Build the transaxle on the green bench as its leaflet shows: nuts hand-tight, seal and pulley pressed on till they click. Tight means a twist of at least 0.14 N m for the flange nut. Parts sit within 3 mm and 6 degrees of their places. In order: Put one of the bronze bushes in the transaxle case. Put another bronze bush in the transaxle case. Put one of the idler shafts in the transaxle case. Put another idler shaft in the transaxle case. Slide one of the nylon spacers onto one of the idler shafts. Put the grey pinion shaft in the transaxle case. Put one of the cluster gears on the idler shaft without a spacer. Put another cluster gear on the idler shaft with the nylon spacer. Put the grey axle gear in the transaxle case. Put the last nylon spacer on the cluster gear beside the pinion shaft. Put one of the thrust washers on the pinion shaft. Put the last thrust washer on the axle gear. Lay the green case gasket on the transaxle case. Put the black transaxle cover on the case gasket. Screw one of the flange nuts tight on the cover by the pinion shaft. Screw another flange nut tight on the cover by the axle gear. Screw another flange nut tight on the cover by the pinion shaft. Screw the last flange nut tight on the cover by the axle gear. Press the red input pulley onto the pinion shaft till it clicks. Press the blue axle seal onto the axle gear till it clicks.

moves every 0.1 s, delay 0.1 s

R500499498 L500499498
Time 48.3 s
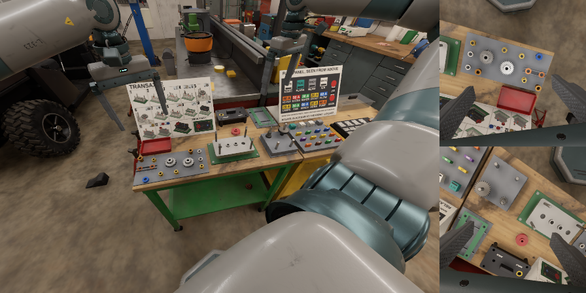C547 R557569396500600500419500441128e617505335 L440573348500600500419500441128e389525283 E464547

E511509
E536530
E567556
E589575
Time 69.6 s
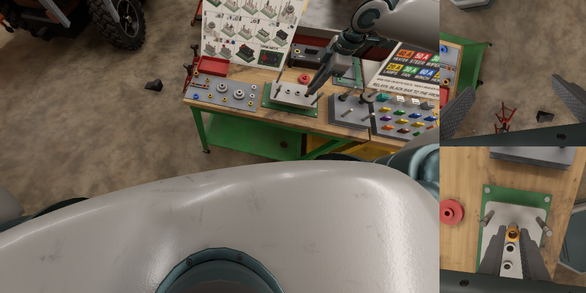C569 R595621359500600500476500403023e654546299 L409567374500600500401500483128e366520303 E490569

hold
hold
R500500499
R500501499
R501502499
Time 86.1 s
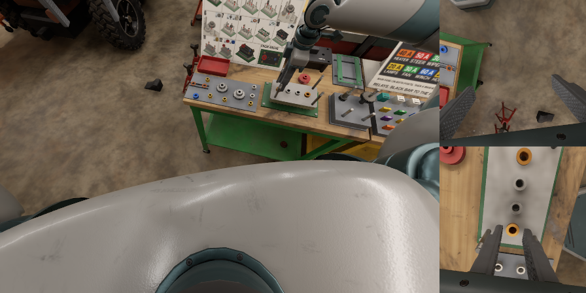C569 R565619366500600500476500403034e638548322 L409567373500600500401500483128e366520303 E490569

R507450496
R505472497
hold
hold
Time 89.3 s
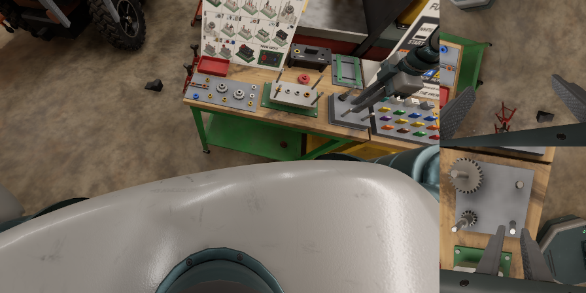C569 R629617335500600500476500403026e666547258 L409567374500600500401500483128e366520303 E490569

R499523499
R500515499
hold
hold
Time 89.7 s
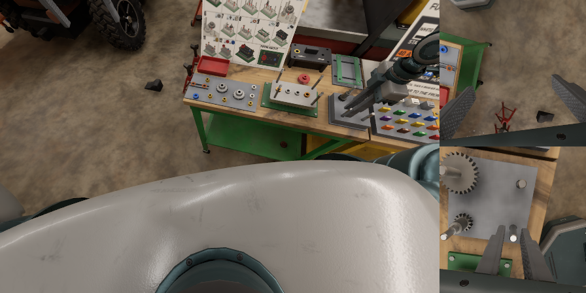C569 R629625335500600500476499403026e665546259 L409567374500600500401500483128e366520303 E490569

hold
hold
R499499499500500500474
hold
hold
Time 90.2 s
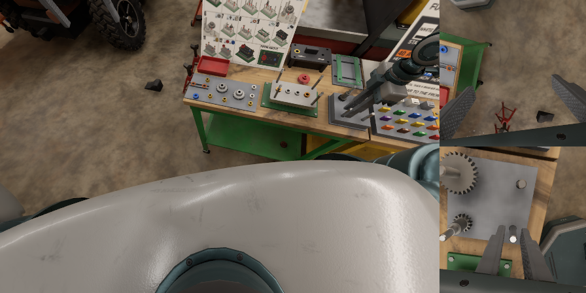C569 R629625335500600500476500403013e665546259 L409567374500600500401500483128e366520303 E490569

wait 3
R499493499
R499487499
R499478499
R499473499
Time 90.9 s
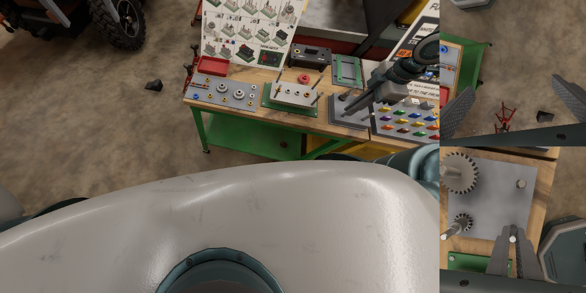C569 R629624335499600500476499403011e665546259 L409567374500600500401500483128e366520303 E490569

R500470499
R500471498
R500478498
hold
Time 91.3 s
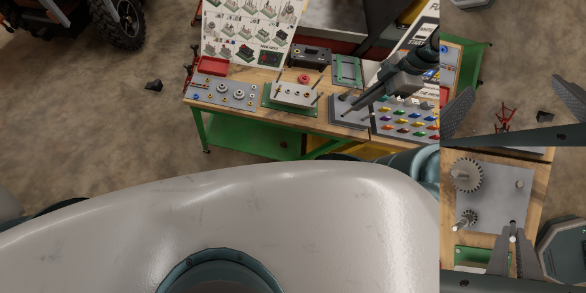C569 R629615335499600500476500403011e666546258 L409567374500600500401500483128e366520303 E490569

R499495499
hold
hold
R494488503
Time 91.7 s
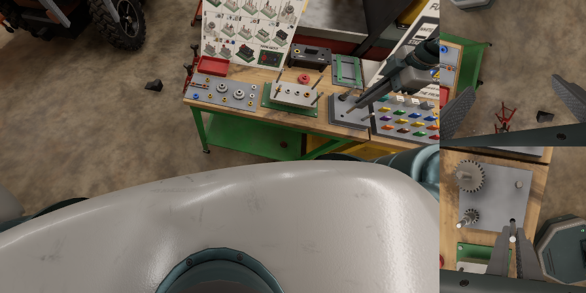C569 R629612335499600500476499403011e665546258 L409567374500600500401500483128e366520303 E490569

R488477506
R483468511
R480466513
R474469520
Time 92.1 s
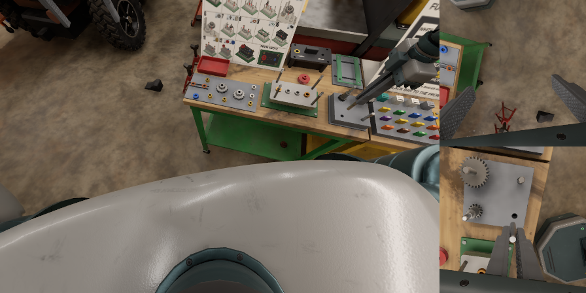C569 R626607337500600500476500403011e665545262 L409567374500600500401500483128e365520303 E490569

R467472525
R460475529
R455477531
R450483530e481490558
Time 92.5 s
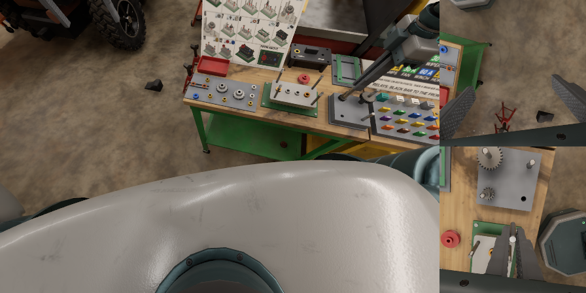C569 R617598345500600499476499403011e663544275 L409567374500600500401500483128e366520303 E490569

R447490529
R444496528
R443500527
R447507521
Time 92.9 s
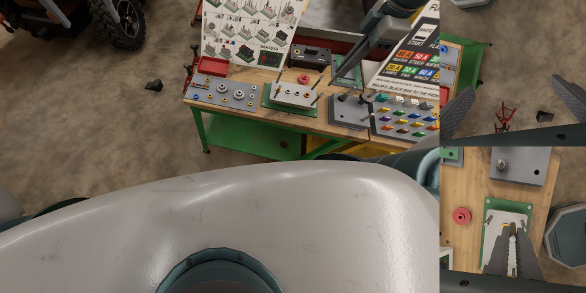C569 R601594355500600499476499403011e657542293 L409567374500600500401500483128e365520303 E490569

R452513516e477498541
R457517511
R462520509
R469523507
